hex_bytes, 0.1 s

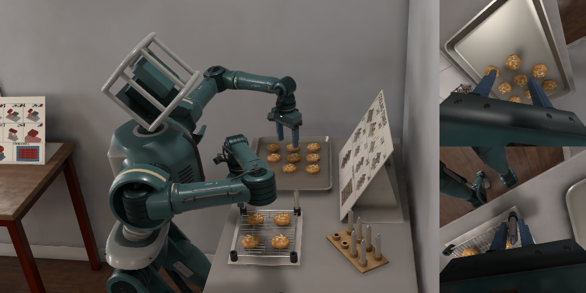R -45 1064 1533, 0 100 0, 43 0 90, 24. L 133 999 1786, 0 100 0, -59 0 81, 67. Base. Camera 1127, -5 49 87, 99 11 0

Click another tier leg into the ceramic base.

800800800800800800BF980080080080080080062F800800800
